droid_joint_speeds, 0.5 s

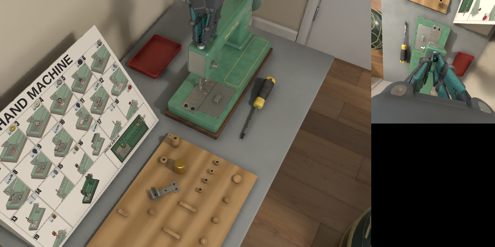R joints 136 -7 9 71 -1 -64 115, 890 -54 237, -1 0 -100, 97 -23 -1, 12. Torso joints 530. Base. Camera 727 605 840, 17 -54 -82, -96 -29 -1

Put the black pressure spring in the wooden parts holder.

[0.04, -0.01, 0.00, -0.03, 0.01, -0.07, 0.00, 0.92, 0.000, 0.000, 0.000, 0.000]
